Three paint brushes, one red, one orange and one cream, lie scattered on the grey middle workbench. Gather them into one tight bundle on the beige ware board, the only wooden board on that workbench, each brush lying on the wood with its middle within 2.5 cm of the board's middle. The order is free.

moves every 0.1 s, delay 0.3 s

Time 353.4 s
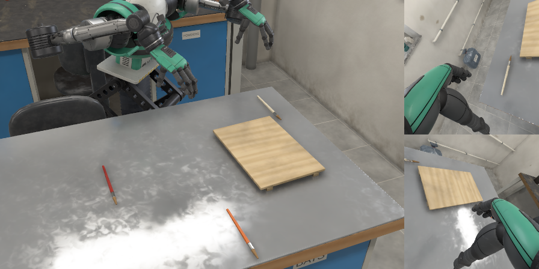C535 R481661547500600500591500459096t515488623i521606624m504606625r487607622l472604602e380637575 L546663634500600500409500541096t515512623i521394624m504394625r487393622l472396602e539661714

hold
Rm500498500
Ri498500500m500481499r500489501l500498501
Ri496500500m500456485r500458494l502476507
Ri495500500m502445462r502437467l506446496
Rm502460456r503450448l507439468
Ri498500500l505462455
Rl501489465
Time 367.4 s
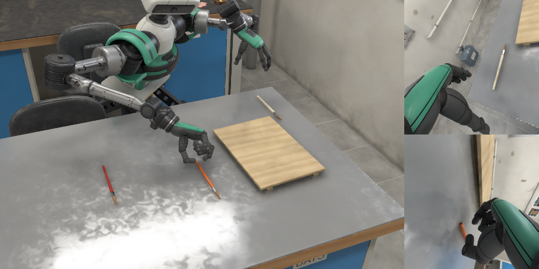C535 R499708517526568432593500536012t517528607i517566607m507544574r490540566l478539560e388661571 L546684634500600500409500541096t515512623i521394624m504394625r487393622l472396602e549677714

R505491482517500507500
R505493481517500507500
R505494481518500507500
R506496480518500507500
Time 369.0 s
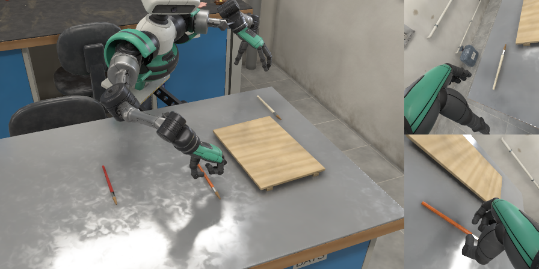C535 R504706498502600493593500537012t517528607i518566607m507544574r490540566l478539560e436678555 L546684634500600500409500541096t515512623i521394624m504394625r487393622l472396602e549677714

R502514505
R502518505501499500500
R501517502
R501514501
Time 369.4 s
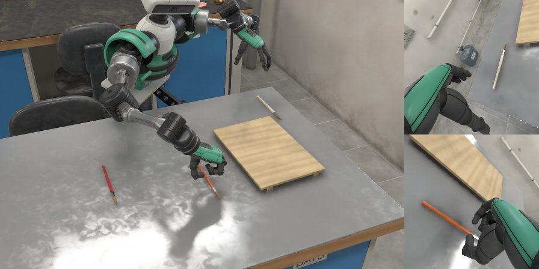C535 R505709499502600493593501537012t517528607i518566607m507544574r490540566l478539560e434679555 L546684634500600500409500541096t515512623i521394624m504394625r487393622l472396602e549677714

R500510501
R500505500
hold
R500502500i500500501
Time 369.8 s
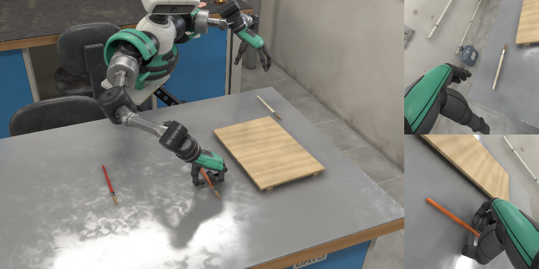C535 R505714500502600494593500537012t517528607i518566607m507544574r490540566l478539560e434681555 L546684634500600500409500541096t515512623i521394624m504394625r487393622l472396602e549677714

hold
Rt501503500i500498501
Rt500505500i500496501
hold
Rt500503500i500496501
Ri500495501
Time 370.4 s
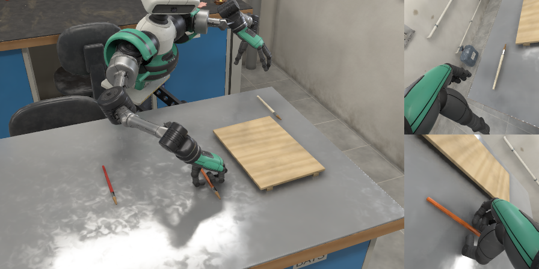C535 R505715500503600494593500537010t517530607i518565607m507544574r490540566l478539560e433681555 L546684634500600500409500541096t515512623i521394624m504394625r487393622l472396602e549677714

Rt500501500
Rt500502500i500495501
Rt500503500i500495501
Rt500503500
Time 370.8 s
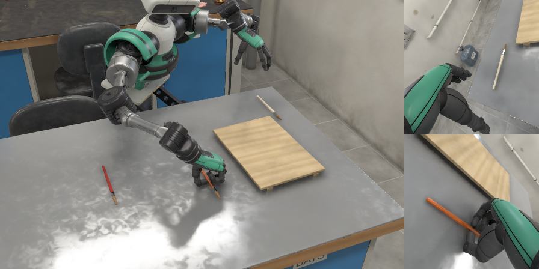C535 R505715500503600494593500537004t517533607i518560607m507544574r490540566l478539560e433681555 L546684634500600500409500541096t515512623i521394624m504394625r487393622l472396602e549677714

Rt500503500i500498500
Rt500500499i500498499
R498502499t501502497i501496497m500500498r500500498l501500498
R498499499t501504496i501494496m500500497r500500497
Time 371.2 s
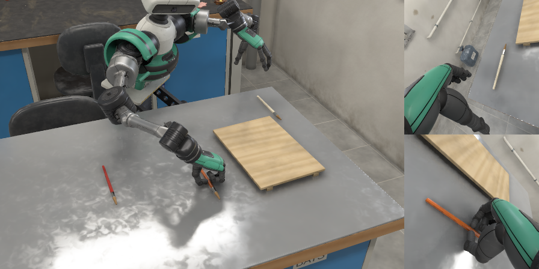C535 R505715500503600494593500537000t517536607i519555608m507544574r490540566l478539560e433681555 L546684634500600500409500541096t515512623i521394624m504394625r487393622l472396602e549677714

R499494500i501495497m500500497l501500497
R500488501t500506498i501495498m500500497r500500497
R500483501m500500497r500500497l501500497
R499479500i501494498m500500497
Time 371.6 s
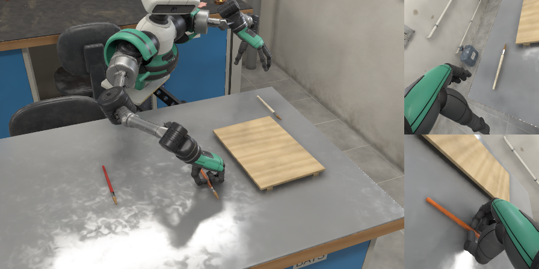C535 R505715499502600494593500537000t518535606i519554607m507544572r490540564l479539558e433681555 L546684634500600500409500541096t515512623i521394624m504394625r487393622l472396602e549677714

R499476500m500500497r500500497l500500498
R500476500t501506497m500500497l500500498
R500479500i501494496m500500497r499500497l500500498
R500487500
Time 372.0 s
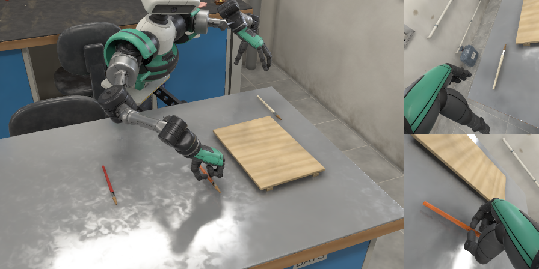C535 R505709500502600494593500537000t517536606i519554608m507544568r491540561l480539555e434679555 L546684634500600500409500541096t515512623i521394624m504394625r487393622l472396602e549677714

Rm500500497r500501498l500501498
hold
hold
R509493507500503500500m500501499r499501499l500501499
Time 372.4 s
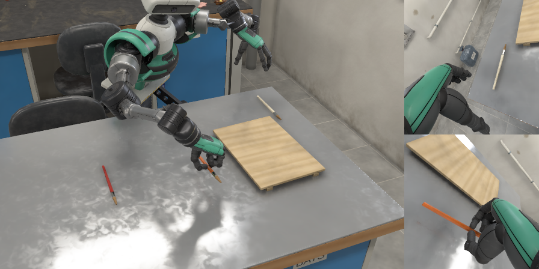C535 R505700499502600494593500537000t517536606i519554608m507544565r490540558l479539553e437676555 L546684634500600500409500541096t515512623i521394624m504394625r487393622l472396602e549677714

R519487514500506500500
R530484522501510500500
R538485528502512500500r500502499l500501500
R544490533502514500500
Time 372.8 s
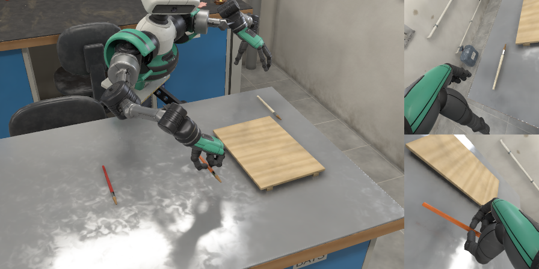C535 R507699501502600494594500535000t517536606i519554608m507545562r490541557l479541551e437676555 L546684634500600500409500541096t515512623i521394624m504394625r487393622l472396602e549677714

R547494535502515500500
R547500535503516500500e513501501
R546505533503515500500e514502503
R538511528502513500500
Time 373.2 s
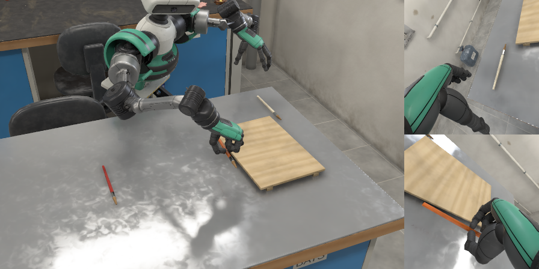C535 R523694513500600496598500518000t517536606i519554608m507545562r490543556l478542551e440677555 L546684634500600500409500541096t515512623i521394624m504394625r487393622l472396602e549677714

R530515523501511500500
R521517516501508499500
R514516510501505499500
R506510505
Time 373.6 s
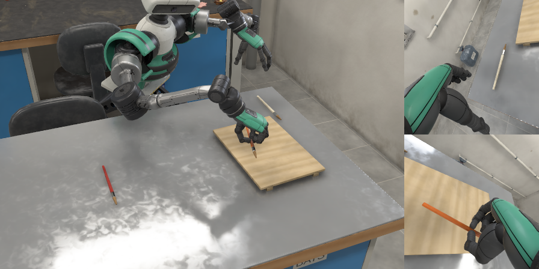C535 R539696524499600499600501500000t517536606i519554608m507545562r490543556l478542551e445678556 L546684634500600500409500541096t515512623i521394624m504394625r487393622l472396602e549677714

hold
Rt502506498i502493496
hold
R500499500
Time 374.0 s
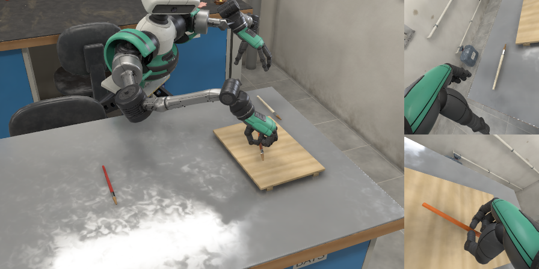C535 R545702529500600500600500492000t517536606i519554608m507545562r490543556l478542551e447680556 L546684634500600500409500541096t515512623i521394624m504394625r487393622l472396602e549677714

hold
R502502501500501500500
R506506501499503500500
R508510502499503500500
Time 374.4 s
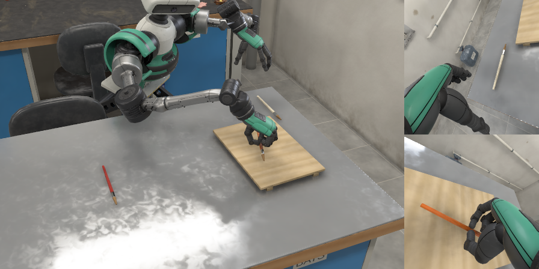C535 R545702529500600500600500492000t518536606i521554608m507545562r490543556l478542551e447680556 L546684634500600500409500541096t515512623i521394624m504394625r487393622l472396602e549677714

R507513501
R503513501500501500500
R501510500
R500505500
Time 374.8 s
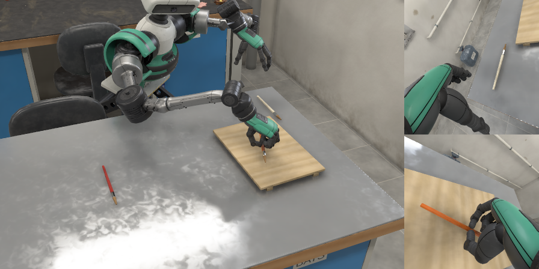C535 R547704529500600499599500489000t518536606i521554608m507545562r490543556l478542551e448681556 L546684634500600500409500541096t515512623i521394624m504394625r487393622l472396602e549677714

R500502500
hold
hold
hold
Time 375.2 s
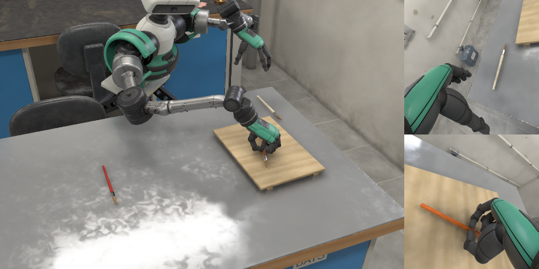C535 R548709529500600499599500488000t518536606i521554608m507545562r490543556l478542551e448682557 L546684634500600500409500541096t515512623i521394624m504394625r487393622l472396602e549677714

Rt501503499i500496498
R499498500t501500500i500499500
R499497500t500499500i500501500
R500496501t500498500i500502500
R500497501t500497500i500503499
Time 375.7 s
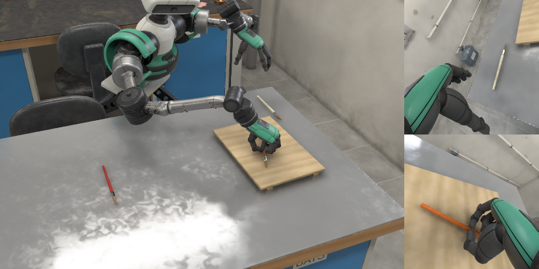C535 R548709529500600499599500488000t518536607i521554608m507545562r490543556l478542551e448682557 L546684634500600500409500541096t515512623i521394624m504394625r487393622l472396602e549677714

Rt499495501i499507500m500499504r500499502l500499501
Rt499498500i498506500m500499506r500498506l501498505
R500499500m499500507r500499504l500498504
Rt500501499m499500506r500497504l501498504
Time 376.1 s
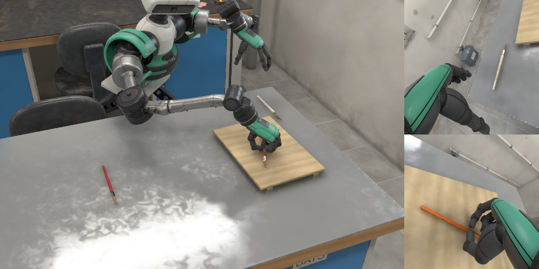C535 R548708529500600499599500488004t518532607i521558608m507545563r490543556l478542551e448682557 L546684634500600500409500541096t515512623i521394624m504394625r487393622l472396602e549677714

Ri499500500m500500505r500498504l501498503
R500496500m500499504l501499503 L499497500
R499489500e500493502 L499489501e497491501
R499479500500500499500r500500502e500485505 L498480501500500499500e493484501
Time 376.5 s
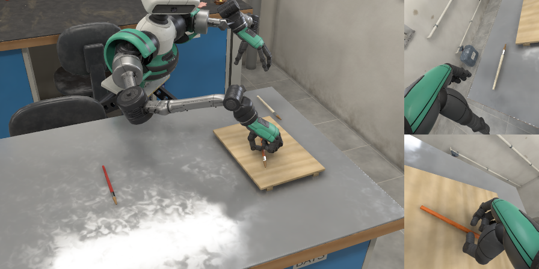C535 R548708529500600499599500488006t518532606i519562608m506544571r490539562l479539556e448682557 L546684634500600500409500541096t515512623i521394624m504394625r487393622l472396602e549677714

R498471501m500500501l500500501e501478507 L497473501e490480500
R498470501r500501501e503476508 L497471501e489482497
R499475500r500501501l500501501e502477507 L499475501e490484498
R501479500499500500500e502478507 L501479500e490486499
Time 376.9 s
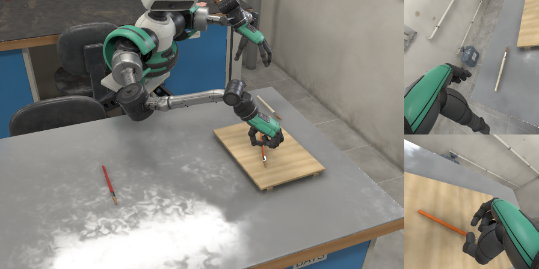C535 R548702529501600499599499488005t518532606i518562608m506543574r490539565l479538558e448679557 L546678634501600500409501541096t515512623i521394624m504394625r487393622l472396602e548673714

R501481500e501477507 L501481500500500500500e490486500
R500479500e502475507 L500478500e490485500
R499480500e502476507 L500480500e490485500
R500481501e503477508 L500481500e490486499
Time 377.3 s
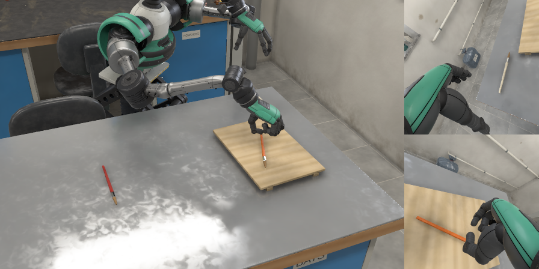C535 R548691529501600499599499488005t518532606i518562608m506543574r490540566l479539559e449669560 L546668634501600500409501541096t515512623i521394624m504394625r487393622l472396602e544666713

R501484500e503476508 L501483500e490486500
R501489500500500501500e503479507 L501488499500500501500e491488501
R501497500 L501496499e495495501
R501502500 Le498501500
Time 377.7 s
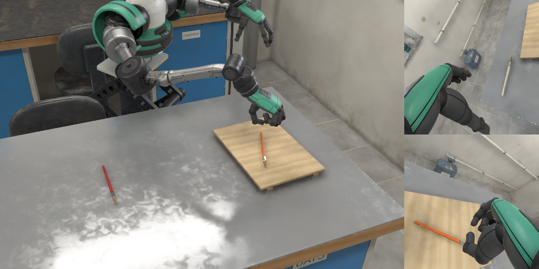C535 R548683529501600499599499488005t518532606i518562608m506543574r490540566l479539559e450659563 L546659634501600500409501541096t515512623i521394624m504394625r487393622l472396602e540660713

hold
hold
hold
R487494497500499500500t500498500i500502499 L499498501
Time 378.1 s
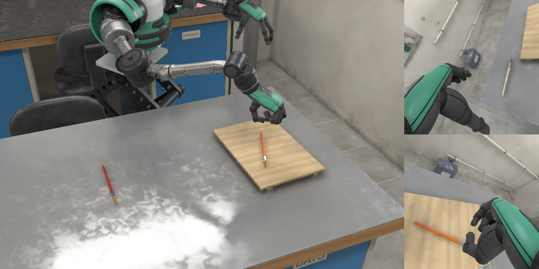C535 R548682529500600499599500488005t518532606i518562608m506543574r490540566l479539559e451654565 L546658634500600500409500541096t515512623i521394624m504394625r487393622l472396602e537657713

R475492493500497500500t500496501i500504500
R462492487499496500500
R455493485499495500500t500497500i499502500
R447495482499494500500
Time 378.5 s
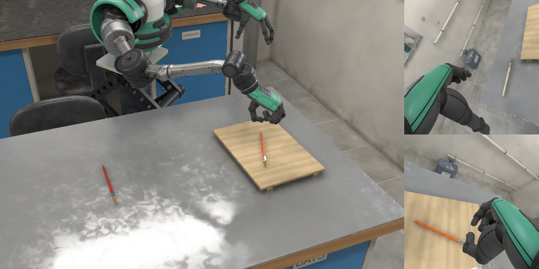C535 R544681528500600499599500490008t518531606i518563608m506543574r490540566l479539559e447654564 L547658634500600500409500541096t515512623i521394624m504394625r487393622l472396602e537657713

R444497482500493500500
R443500483500493500500
R444503484499493501500
R444505484499493501500
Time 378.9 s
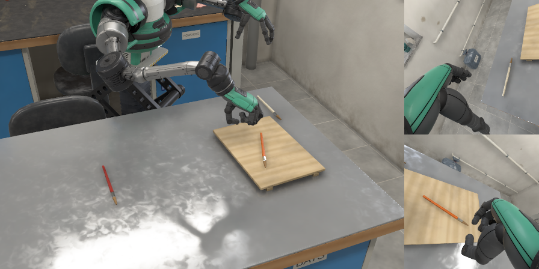C535 R524679521500600497600500498012t518528606i517565608m506543574r490540566l479539559e430654560 L546658634500600500409500541096t515512623i521394624m504394625r487393622l472396602e537657713

R445506484500493500500
R444508483500493500500
R443509482499493500500
R443511482499493500500
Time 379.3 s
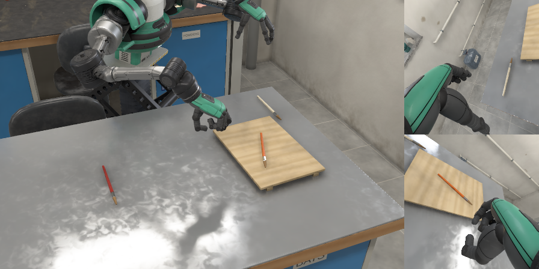C535 R504681515500600495600500506012t518528606i517565608m506543574r490540566l479539559e416652560 L546658634500600500409500541096t515512623i521394624m504394625r487393622l472396602e537657713

R444512483499493500500
R445514483499493500500
R445515483499494500500
R445517484500494500500
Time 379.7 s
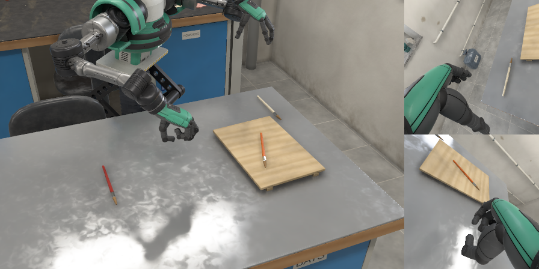C535 R481685508501600494599500516012t518528606i517565608m506543574r490540566l479539559e400644563 L546658634500600500409500541096t515512623i521394624m504394625r487393622l472396602e537657713

R446518484500493500500
R447520483499493500500
R449522483499494500500
R456523486499495501500
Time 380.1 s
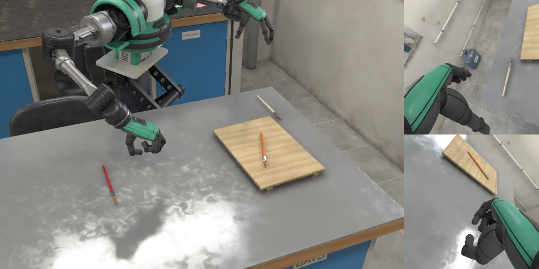C535 R456692501503600492596499526012t518528606i517565608m506543574r490540566l479539559e392636567 L546658634500600500409500541096t515512623i521394624m504394625r487393622l472396602e537657713

R464522490499495501500
R473519493
R481515495500498500500
R490509497
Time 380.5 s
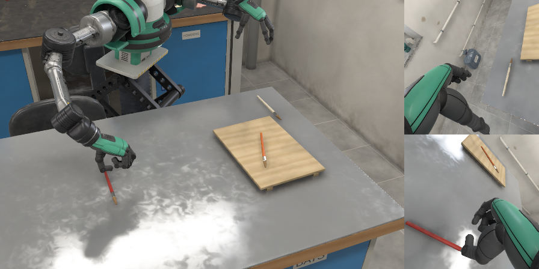C535 R437701495504600491594500534012t518528606i517565608m506543574r490540566l479539559e392639566 L546658634500600500409500541096t515512623i521394624m504394625r487393622l472396602e537657713

hold
hold
hold
hold
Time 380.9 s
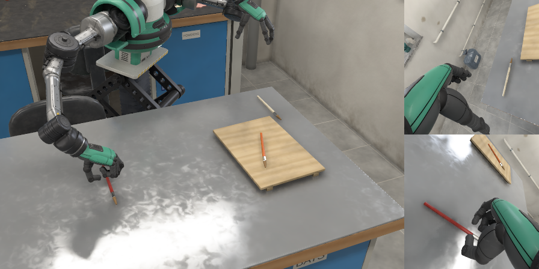C535 R432706494504600491593499536012t518528606i517565608m506543574r490540566l479539559e394641565 L546658634500600500409500541096t515512623i521394624m504394625r487393622l472396602e537657713

hold
R502504502499499500500
R505510504
R505514504
R503515503
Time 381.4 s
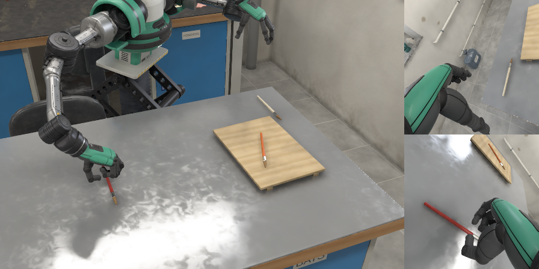C535 R433706494504599491593500536012t518528606i517565608m506543574r490540566l479539559e394641565 L546658634500600500409500541096t515512623i521394624m504394625r487393622l472396602e537657713

R501515502
R501513501
R500509500
R500506500
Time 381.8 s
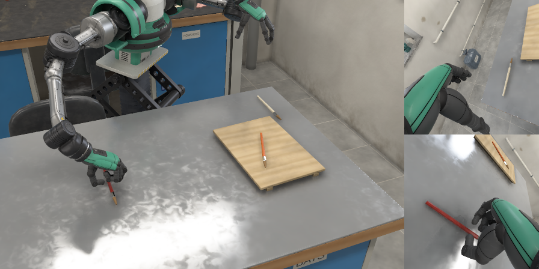C535 R434711495504599490593500536012t518528606i517565608m506543574r490540566l479539559e394641565 L546658634500600500409500541096t515512623i521394624m504394625r487393622l472396602e537657713

R500504500
hold
R500502500i500501501
hold
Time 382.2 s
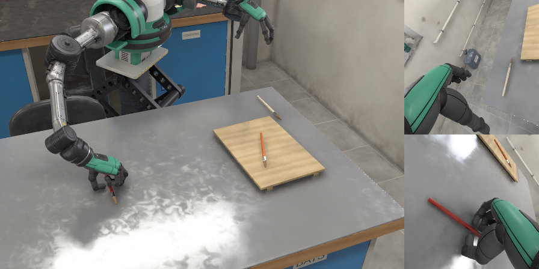C535 R434715495504599490593500536011t518528606i518565607m506543574r490540566l479539559e395643565 L546658634500600500409500541096t515512623i521394624m504394625r487393622l472396602e537657713

Rt500503500i500498501
Rt500505500i500496501
hold
Rt500503500i501496501
Rt500502500i501496501
Rt500502500i501496501
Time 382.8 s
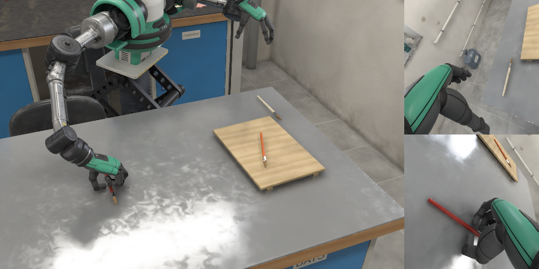C535 R434715495504599490593500536007t518531606i518563607m506543574r490540566l479539559e395643565 L546658634500600500409500541096t515512623i521394624m504394625r487393622l472396602e537657713

Rt500502500i500496500
Rt500503500i500496500
Ri500496500
Rt500503500i500496501
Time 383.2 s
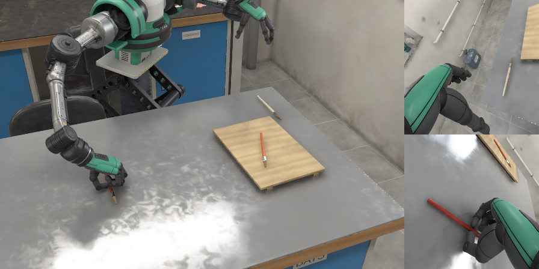C535 R435715495504599490593499536003t518534606i519559607m506543574r490540566l479539559e395643565 L546658634500600500409500541096t515512623i521394624m504394625r487393622l472396602e537657713

Rt500498500i500501501
Rt500500498i500499499m500500499r500500499
R499499499t501503497i501497498m500500497r500500497l500500498
R499494500t501506497i501494498l501500497
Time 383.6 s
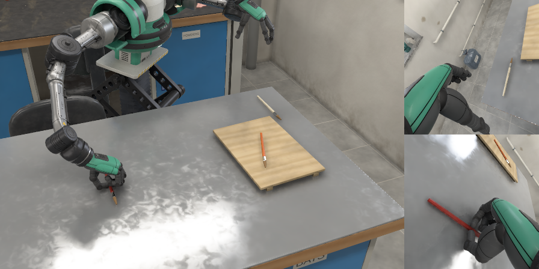C535 R434715495504599490593499536000t518536607i519556608m506543574r490540566l479539559e395643565 L546658634500600500409500541096t515512623i521394624m504394625r487393622l472396602e537657713

R499488499m500500497r500500497
R499483500m500500497r500500497l501501498
R500478500t500506498i501495497m500500497r500500497l500500498
R501475501m500500497r500500497l500500498
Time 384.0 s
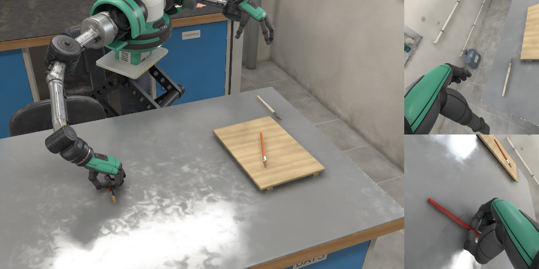C535 R434714495504599490593500536000t518536605i519555607m506543572r490540564l479539558e395643565 L546658634500600500409500541096t515512623i521394624m504394625r487393622l472396602e537657713

R501476501i501494497m500500497r500500497l500500498
R500480500
R500488500m500500497r500501498l500501498
hold
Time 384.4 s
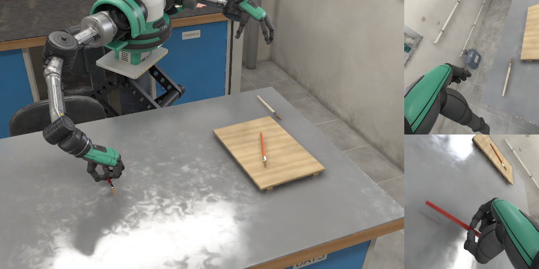C535 R434705495504599490593500536000t518537606i519555608m506543568r490540560l479540555e392639566 L546658634500600500409500541096t515512623i521394624m504394625r487393622l472396602e537657713

hold
Rm500501498r499501499l500501498
R502499501
R511495505500501500500e495501502
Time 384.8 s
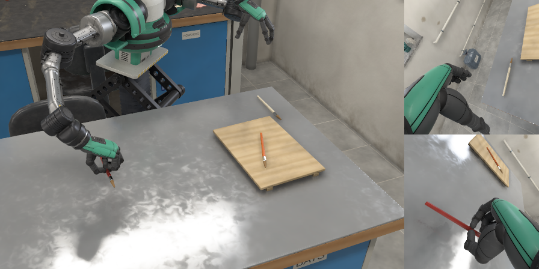C535 R434701495504599490593500536000t518536606i519555608m506544564r490541558l479541552e392638566 L546658634500600500409500541096t515512623i521394624m504394625r487393622l472396602e537657713

R523491508500502500500r500501499e495496503
R535487512500504500500e495495502
R543487515501505501500e499496500
R551487516501505500500
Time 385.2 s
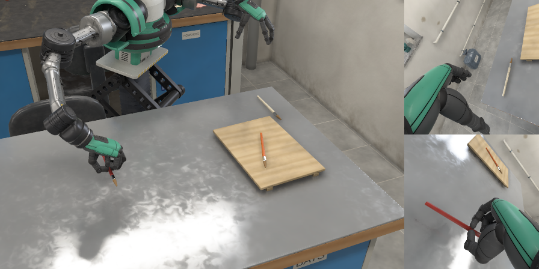C535 R439699496504599490594500535000t518536606i519555608m506545563r490542557l478542551e391638567 L546658634500600500409500541096t515512623i521394624m504394625r487393622l472396602e537657713

R554489516501506500500
R556491517501506500500
R555493518501506500500
R555495518501506499500
